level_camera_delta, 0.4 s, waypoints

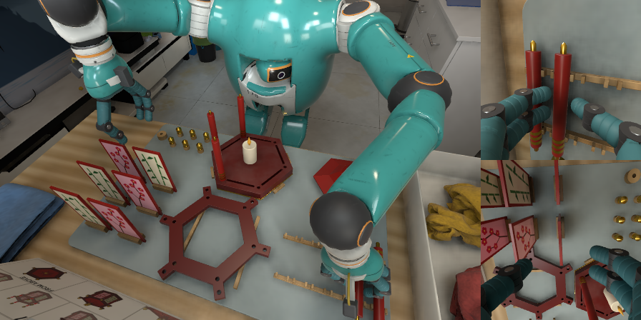R -248 320 401, 0 100 0, 33 0 95, 60, tips 0 -39 145, 12 38 147, -12 38 147. L 185 509 137, 34 94 -6, -89 34 31, 20, tips 0 19 145, 12 -18 147, -12 -18 147. Base. Camera 1340, -5 74 67, 100 7 0

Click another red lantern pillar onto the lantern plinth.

R500500500500500500501t500500500i500500500m500500500 L506515500500500500501t500500500i500500500m500499500 B500500500
